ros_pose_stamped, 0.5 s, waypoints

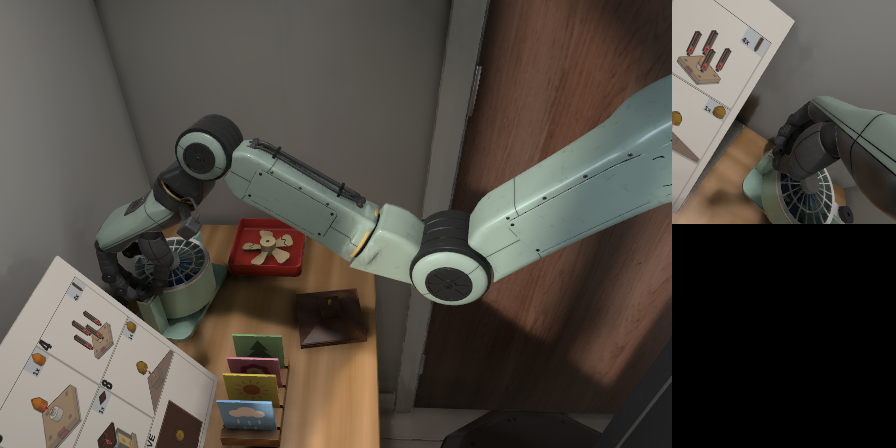R 779 -87 865, 4 7 -100, 100 3 4, 14, tips 19 39 149, 31 74 150, 9 71 150, -13 50 72. Base. Camera 466 412 1426, 3 -76 -65, -100 -4 0
pose: {position: {x: 0.7786, y: -0.0866, z: 0.8654}, orientation: {x: -0.696, y: -0.717, z: -0.038, w: 0.011}}
gripper: {position: 0.0140}
thumb: {thumb_x: 0.0188, thumb_y: 0.0390, thumb_z: 0.1487}
index: {index_x: 0.0310, index_y: 0.0737, index_z: 0.1504}
middle: {middle_x: 0.0085, middle_y: 0.0706, middle_z: 0.1496}
ring: {ring_x: -0.0133, ring_y: 0.0505, ring_z: 0.0715}
base: {forward: 0.0000, left: 0.0000, turn_left: 0.000}

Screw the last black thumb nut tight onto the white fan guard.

pose: {position: {x: 0.7785, y: -0.0856, z: 0.8650}, orientation: {x: -0.806, y: -0.590, z: -0.040, w: 0.005}}
gripper: {position: 0.0000}
thumb: {thumb_x: 0.0206, thumb_y: 0.0436, thumb_z: 0.1477}
index: {index_x: 0.0303, index_y: 0.0702, index_z: 0.1494}
middle: {middle_x: 0.0084, middle_y: 0.0688, middle_z: 0.1496}
ring: {ring_x: -0.0133, ring_y: 0.0505, ring_z: 0.0714}
base: {forward: 0.0001, left: 0.0000, turn_left: 0.000}
